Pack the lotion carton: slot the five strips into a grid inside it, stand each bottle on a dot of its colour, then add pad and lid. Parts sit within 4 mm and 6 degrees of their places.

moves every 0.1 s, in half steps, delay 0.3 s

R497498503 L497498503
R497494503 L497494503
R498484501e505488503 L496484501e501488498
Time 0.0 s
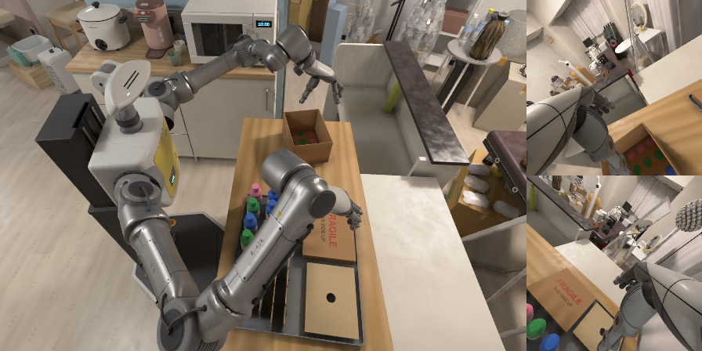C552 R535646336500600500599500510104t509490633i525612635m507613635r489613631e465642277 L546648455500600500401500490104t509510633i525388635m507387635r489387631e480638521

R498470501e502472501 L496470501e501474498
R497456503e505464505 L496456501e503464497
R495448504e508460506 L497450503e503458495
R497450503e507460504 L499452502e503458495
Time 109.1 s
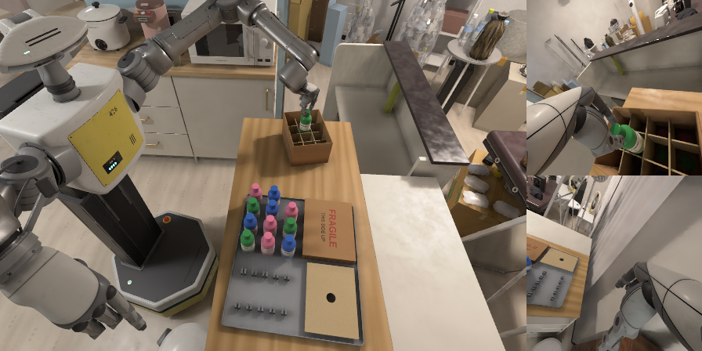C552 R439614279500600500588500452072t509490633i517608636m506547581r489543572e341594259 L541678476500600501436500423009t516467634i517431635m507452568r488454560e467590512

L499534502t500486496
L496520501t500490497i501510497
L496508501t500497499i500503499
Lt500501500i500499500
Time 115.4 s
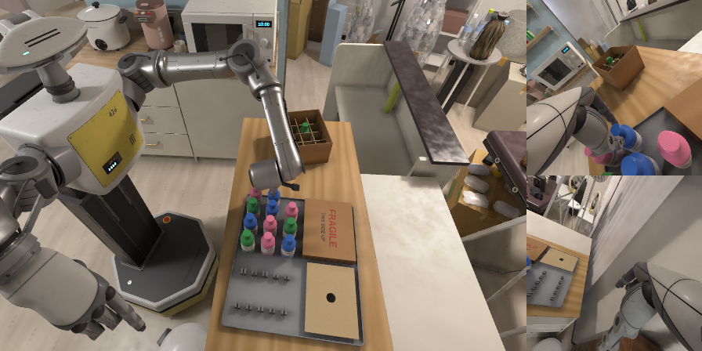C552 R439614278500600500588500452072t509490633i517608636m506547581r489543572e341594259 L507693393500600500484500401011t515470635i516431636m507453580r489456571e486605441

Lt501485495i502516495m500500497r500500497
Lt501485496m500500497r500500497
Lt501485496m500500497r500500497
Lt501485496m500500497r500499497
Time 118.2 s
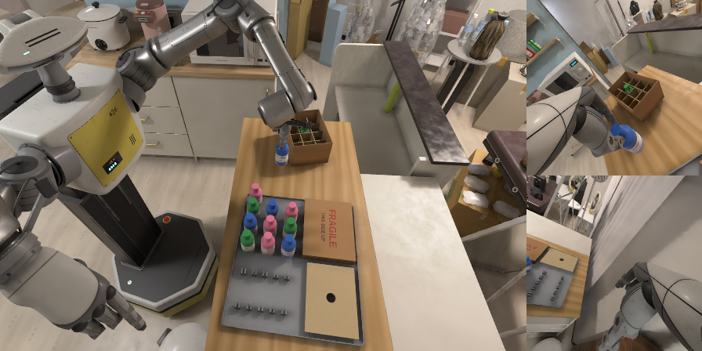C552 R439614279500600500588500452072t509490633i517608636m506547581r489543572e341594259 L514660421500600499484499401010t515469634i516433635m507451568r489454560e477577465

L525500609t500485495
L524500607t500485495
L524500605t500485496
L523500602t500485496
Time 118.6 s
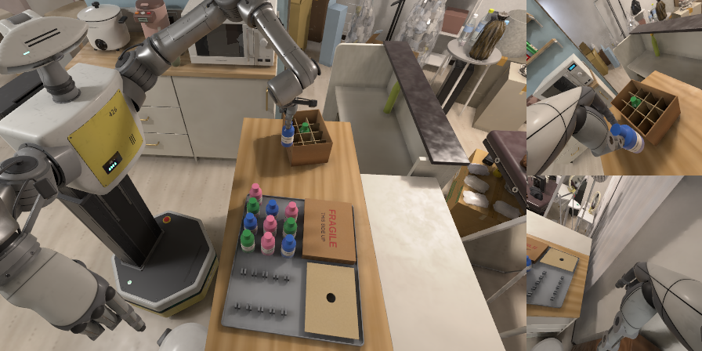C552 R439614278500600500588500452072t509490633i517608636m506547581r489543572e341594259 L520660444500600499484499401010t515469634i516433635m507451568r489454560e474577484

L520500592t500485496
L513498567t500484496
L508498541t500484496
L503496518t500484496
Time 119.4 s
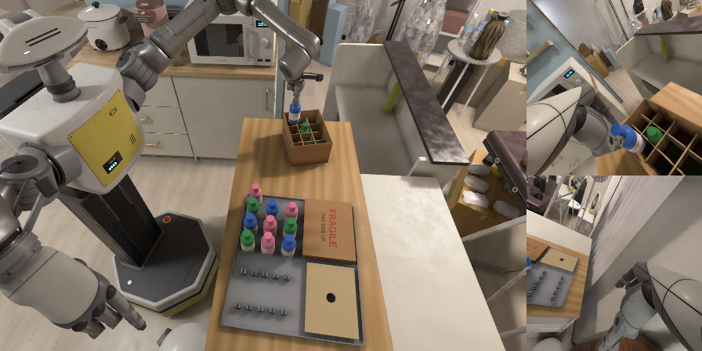C552 R439614279500600500588500452072t509490633i517608636m506547581r489543572e341594259 L528661474500600500484500401010t515469634i516433635m507451568r489454560e466581506

Lt500484495
Lt500484495
Lt500485496
L498498499t500485496
Lt500485496
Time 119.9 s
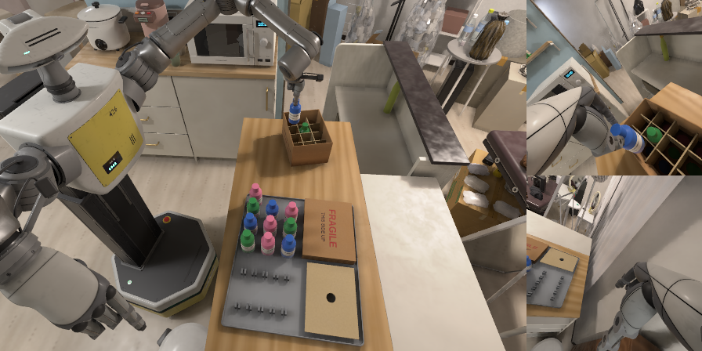C552 R439614279500600500588500452072t509490633i517608636m506547581r489543572e341594259 L528661474500600500484500401010t515468634i516433635m507451568r489454560e466581506

Lt500485496
L497498503t500485496
L497504503t500485496
L497516503t500484496
L497532503t500484496
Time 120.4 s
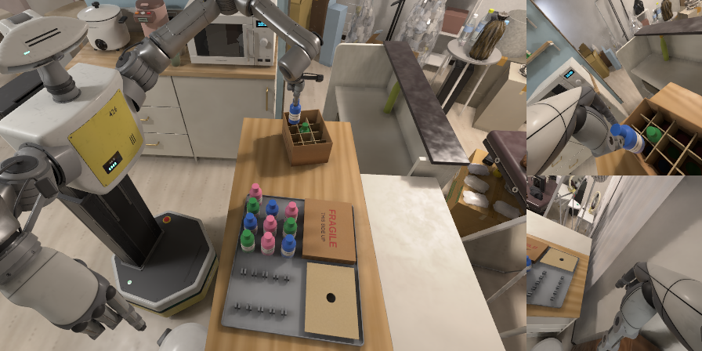C552 R439614279500600500588500452072t509490633i517608636m506547581r489543572e341594259 L528661474500600500484500401010t515469634i516433635m507451568r489454560e466581505

L497550503t499484496
L498556501t499485495
L498554501t499485495
L498556501t499484495
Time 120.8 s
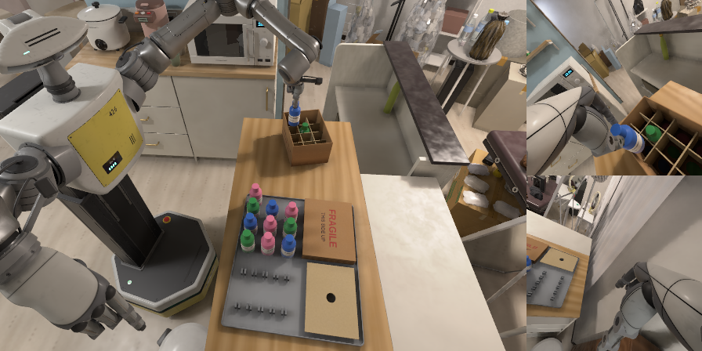C552 R439614279500600500588500452072t509490633i517608636m506547581r489543572e341594259 L528665474500600500484500401010t515469634i516433635m507451568r489454560e467582505

L497566503t499485496e522528483
L497570503t499485496
L498560501t499485496
L498542501t499484496
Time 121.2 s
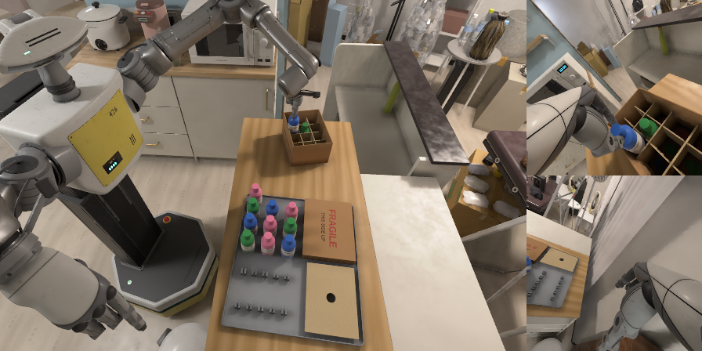C552 R439614279500600500588500452072t509490633i517608636m506547581r489543572e341594259 L528678474500600500484500401010t515469634i516433635m507451568r489454560e471588504

L498526501t499484496
L496514501t499492498i501508498
Lt500500499i500501500
L498498501t500501500i500499500
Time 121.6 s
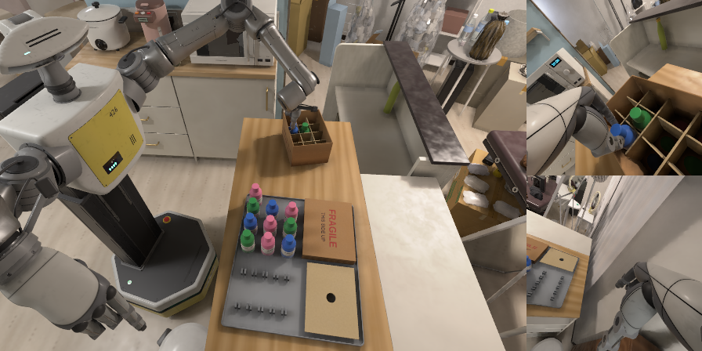C552 R439614279500600500588500452072t509490633i517608636m506547581r489543572e341594259 L528691474500600500484500401010t515469634i516433635m507451568r489454560e474594501

hold
Lt500501500i500499500
L499498502i500499500
Lt500504500i500496500
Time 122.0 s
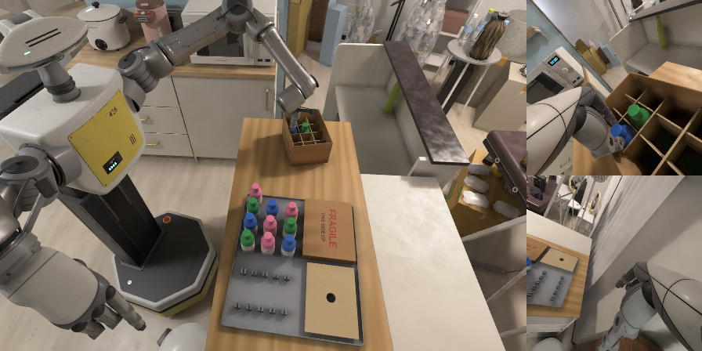C552 R439614279500600500588500452072t509490633i517608636m506547581r489543572e341594259 L528694474500600500484500401013t515471634i516432636m507451568r489454560e475595501

hold
Lt500502500
Lt500499500i500498500m500501505r500502505
Lm500501506
Lm500500506r500500507
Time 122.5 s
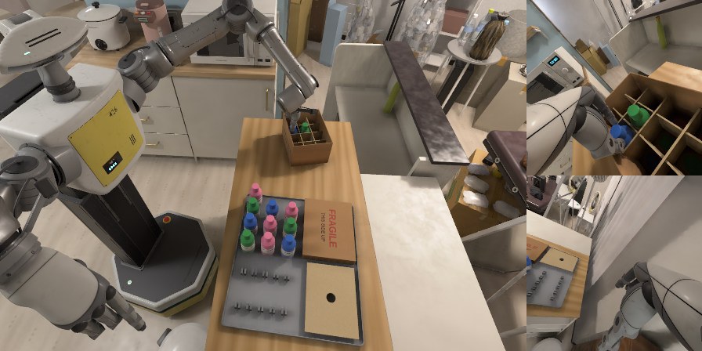C552 R439614279500600500588500452072t509490633i517608636m506547581r489543572e341594259 L528694474500600500484500401018t515474634i516428636m507451568r489454560e475595501

Lm500503505r500501506
Lm500502505r500501506
Lm500500505
L498492501
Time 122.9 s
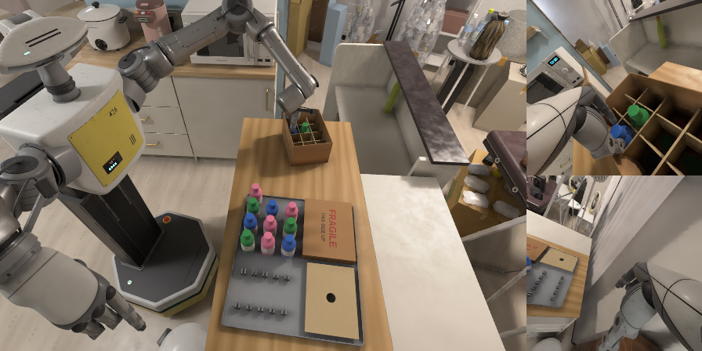C552 R439614279500600500588500452072t509490633i517608636m506547581r489543572e341594259 L528694474500600500484500401018t515473634i516426636m507452573r489455565e475595501

L498478501m500499502
L495456497t500503500i500498500
L490434488t500504500i500496500
L479438464
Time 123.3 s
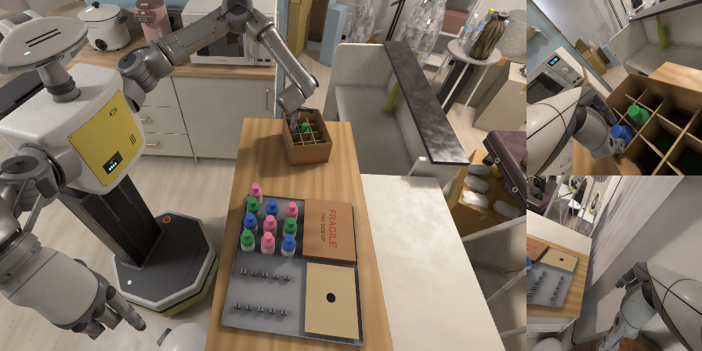C552 R439614279500600500588500452072t509490633i517608636m506547581r489543572e341594259 L528693474500600500484500401017t515473634i516426636m507454579r489456571e475595501

L466468431e512478461
L457494408e525488441
L455504401e529496434
L454506403
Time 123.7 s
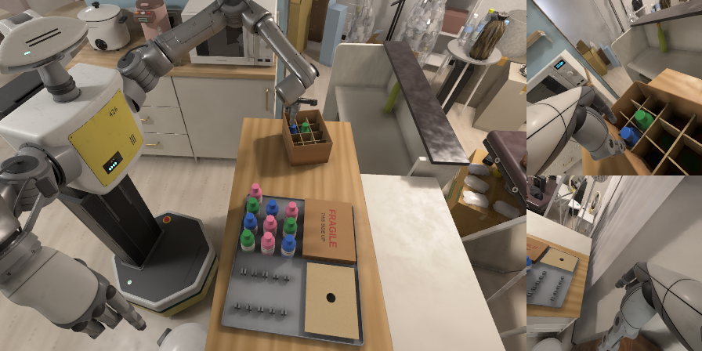C552 R439614279500600500588500452072t509490633i517608636m506547581r489543572e341594259 L526681470501600500484500401022t514476634i517422636m507453580r489456571e472589502

L452506404
L450508406
L452506406
L452506406e519506415
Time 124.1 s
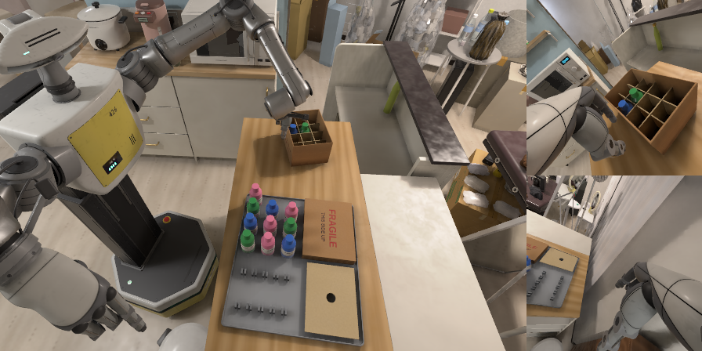C552 R440614278500600500588500452072t509490633i517608636m506547581r489543572e341594259 L516681449501600500484500401023t514477634i517422636m507453580r489456571e477587488

L454508403
L454508405
L452506406
L453506409
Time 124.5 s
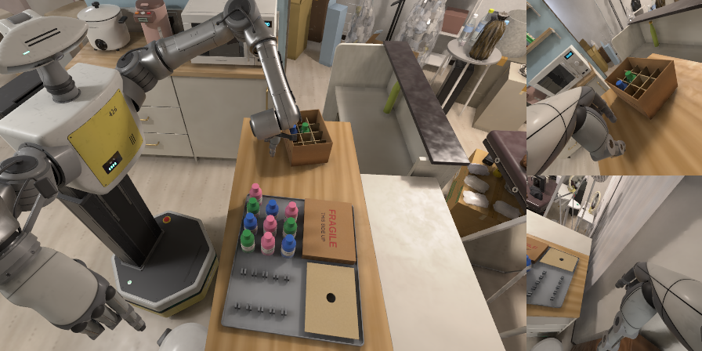C552 R439614278500600500588500452072t509490633i517608636m506547581r489543572e341593259 L506683428501600501484501401023t514477634i517422636m507453580r489456571e482588471

L457506415
L466504433e496510435
L477502455
L485500477
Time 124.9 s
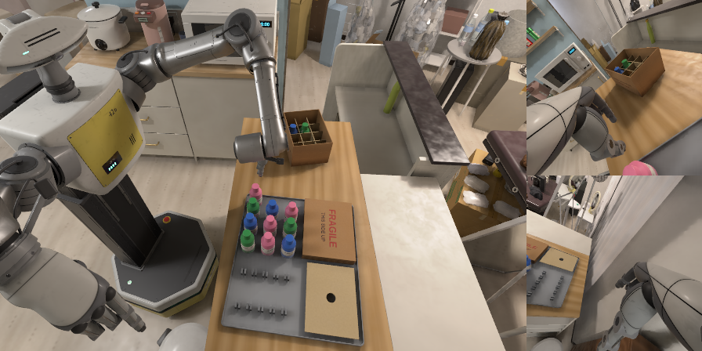C552 R439614278500600500588500452072t509490633i517608636m506547581r489543572e341593259 L496685407501600501484501401023t514477634i517422636m507453580r489456571e484591452

hold
L499500502
hold
hold
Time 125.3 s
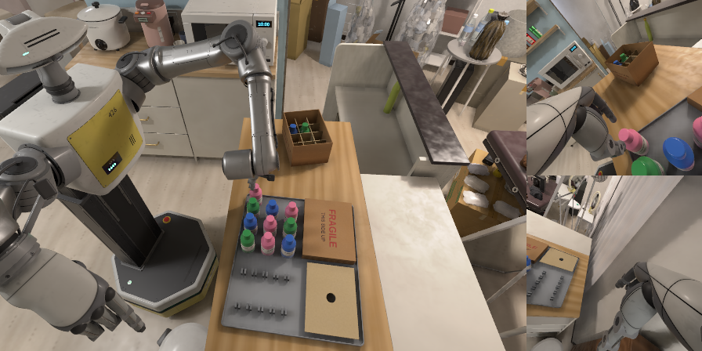C552 R439614278500600500588500452072t509490633i517608636m506547581r489543572e341594259 L490686395500600501484501401023t514477634i517422636m507453580r489456571e483593442

L500504500
L502512499
L502522501
L501528502
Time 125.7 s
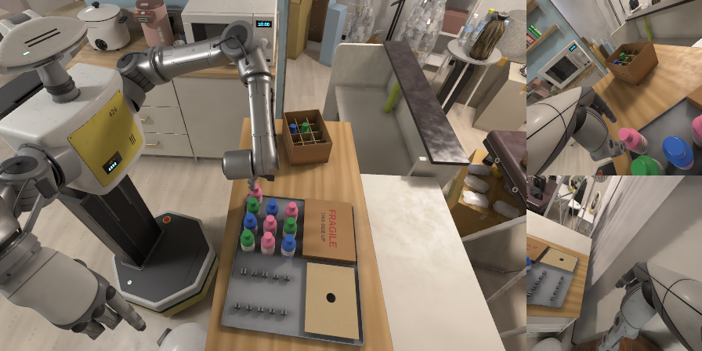C552 R439614278500600500588500452072t509490633i517608636m506547581r489543572e341594259 L490686395500600500484500401023t514477634i517422636m507453580r489456571e483593442

L499526502
L499518502
hold
L499500502
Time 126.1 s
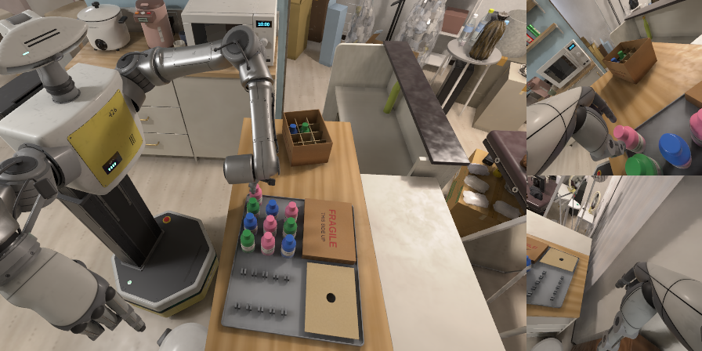C552 R439614278500600500588500452072t509490633i517608636m506547581r489543572e341594259 L491690395500600500484500401023t514477634i517422636m507453580r489456571e484596440

Lt501497500i500503500
Lt501494500i500506500
Lt501494500i500506500
Lt501495500i500507500
